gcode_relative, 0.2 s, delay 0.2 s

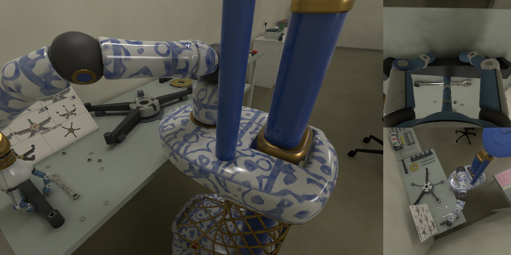R 415 487 805, 1 0 -100, 87 -48 0, 56, tips 0 -36 146, 31 18 146, -31 18 147. Base. Camera -207 488 1296, 49 -66 -56, -82 -58 -3

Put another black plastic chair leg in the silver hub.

G91 G1 X0.2 Y-0.1 Z-0.4 A0.0 B0.0 C0.0 S48.8
M100 (thumb) 0.0 5.0 0.0
M100 (index) -4.6 -2.6 0.1
M100 (middle) 5.4 -3.0 -1.1
